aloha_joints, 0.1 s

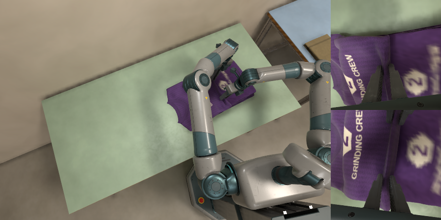R joints 91 28 -91 115 -91 73 -105, 528 -4 96, 4 28 -96, 23 -94 -26, 16. L joints 105 0 -121 63 -61 87 68, 666 28 95, -17 23 -96, 23 -94 -26, 15. Torso joints 630. Base. Camera 118 401 1234, 33 -3 -94, -19 -98 -3
[1.837, 0.005, -2.114, 1.100, -1.068, 1.524, 1.190, 0.12, 1.591, 0.483, -1.592, 2.006, -1.588, 1.271, -1.839, 0.13, 0.630, 0.000, 0.000, 0.000]

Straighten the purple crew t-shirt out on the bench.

[1.836, 0.005, -2.114, 1.100, -1.068, 1.523, 1.190, 0.16, 1.591, 0.483, -1.592, 2.006, -1.588, 1.270, -1.839, 0.16, 0.630, 0.000, 0.000, 0.000]
